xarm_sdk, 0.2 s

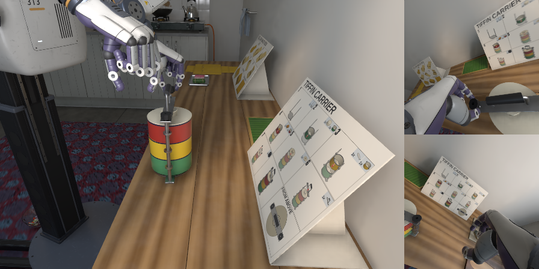R 579 -221 332, 0 0 -100, 96 30 0, 25, tips 15 19 124, 15 75 125, 6 44 74, -10 40 66, -21 39 60. L 479 70 229, 0 0 -100, -65 -76 0, 11, tips 15 -27 125, 15 -62 126, 7 -45 63, -10 -43 56, -22 -42 50. Base. Camera 867 -586 473, -35 81 -47, 91 41 1
right.set_servo_cartesian([579.5, -221.4, 332.4, -180.0, 0.1, 107.2])
right.set_gripper_position(223)
right.move_thumb(14.6, 18.8, 124.2)
right.move_index(15.3, 74.5, 124.9)
right.move_middle(6.1, 43.5, 74.1)
right.move_ring(-9.9, 40.2, 65.9)
right.move_little(-21.4, 39.0, 59.6)
left.set_servo_cartesian([478.5, 70.4, 229.4, 179.8, -0.1, -40.5])
left.set_gripper_position(100)
left.move_thumb(15.3, -27.1, 124.6)
left.move_index(15.2, -62.1, 125.6)
left.move_middle(7.0, -44.7, 63.2)
left.move_ring(-10.4, -42.9, 55.7)
left.move_little(-22.1, -42.0, 50.5)
base.move(0.0, 0.0, 0.0)

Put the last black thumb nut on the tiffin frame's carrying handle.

right.set_servo_cartesian([579.5, -221.2, 332.5, -180.0, 0.1, 107.2])
right.set_gripper_position(222)
right.move_thumb(14.4, 18.9, 124.2)
right.move_index(16.1, 75.0, 124.9)
right.move_middle(6.5, 43.7, 74.1)
right.move_ring(-9.9, 40.4, 65.4)
right.move_little(-20.7, 38.8, 59.7)
left.set_servo_cartesian([478.9, 71.1, 228.0, 179.8, -0.2, -40.5])
left.set_gripper_position(0)
left.move_thumb(16.1, -40.5, 120.8)
left.move_index(16.8, -49.0, 121.6)
left.move_ring(-10.6, -43.2, 55.6)
left.move_little(-21.7, -42.0, 50.4)
